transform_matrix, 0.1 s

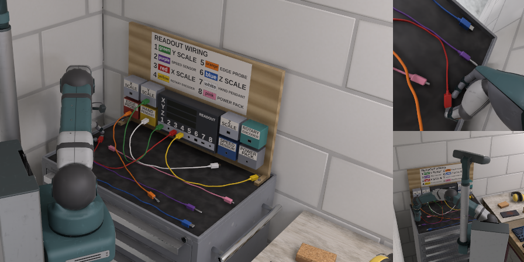R 299 627 7, 62 21 -76, -76 -9 -65, 18, tips 12 8 124, 20 43 118, 5 40 64. Base. Camera -255 -1235 1118, 41 78 -48, 90 -43 6
matrix: 0.206 -0.758 0.619 0.299 -0.973 -0.090 0.215 0.627 -0.107 -0.646 -0.756 0.007; gripper: 0.018; thumb: 0.012 0.008 0.124; index: 0.020 0.043 0.118; middle: 0.005 0.040 0.064
base: 0.000 0.000 0.000

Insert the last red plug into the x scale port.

matrix: 0.078 -0.768 0.636 0.302 -0.988 0.028 0.155 0.627 -0.137 -0.640 -0.756 0.008
